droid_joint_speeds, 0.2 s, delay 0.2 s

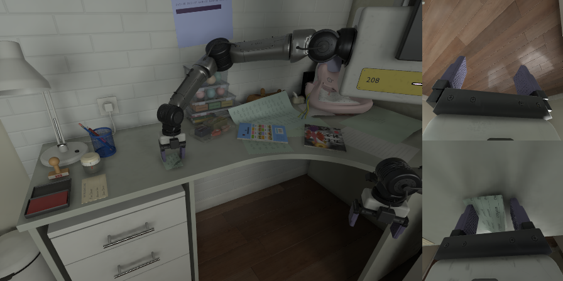R joints 4 85 -36 78 91 -56 -56, 338 -694 763, 2 -2 -100, -71 71 -3, 64. L joints 42 16 -76 103 44 -97 78, 380 -7 731, 0 0 -100, 0 100 0, 94. Torso joints 300. Camera 978 -250 1263, -80 -35 -49, -40 92 0

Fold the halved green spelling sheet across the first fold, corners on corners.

[0.09, -0.08, 0.04, -0.12, -0.06, -0.08, -0.07, 0.42, 0.01, -0.01, 0.00, -0.02, 0.00, 0.00, -0.01, 0.00, -0.001]
